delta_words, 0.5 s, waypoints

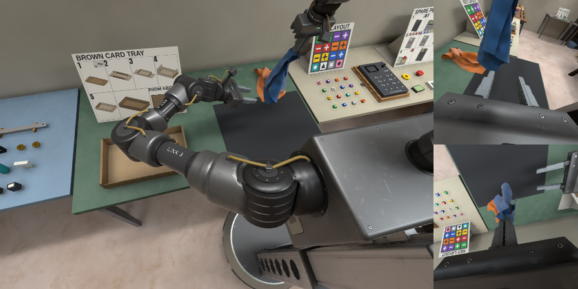R 299 444 629, -5 98 20, -97 0 -26, 2. L 166 626 575, 87 41 28, 31 0 -95, 48. Base. Camera 1606, 4 88 48, 100 -4 0

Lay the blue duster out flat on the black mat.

R right 0 L right 26 up 7 away 9 tipaway 1 ccw 25 tipright 1 close 10 B500500500
